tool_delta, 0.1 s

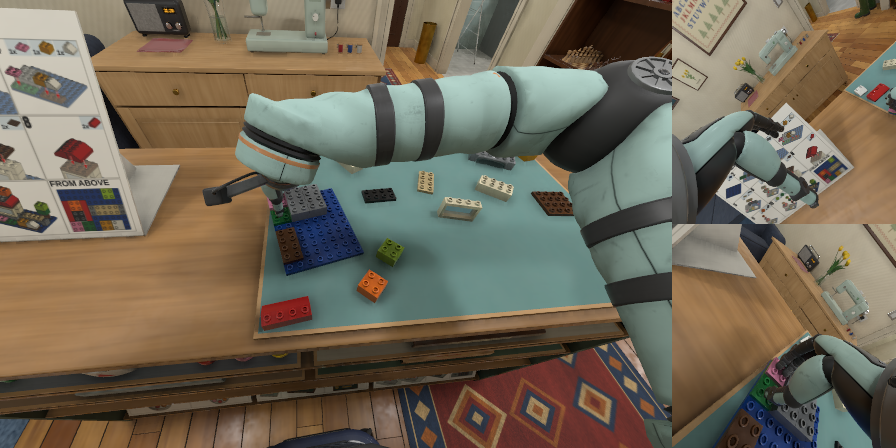R -87 304 295, 0 100 1, -34 -1 94, 26, tips 13 20 105, 18 59 106, 4 58 106. L -323 13 210, 0 100 0, 14 0 -99, 81, tips 13 10 103, 18 -89 104, 3 -90 105. Base. Head -9 32. Camera 345, 4 77 64, 100 -5 0

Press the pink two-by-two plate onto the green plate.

R500501491501500500503t500500500i500503500m500504502 L499499500 B500500500
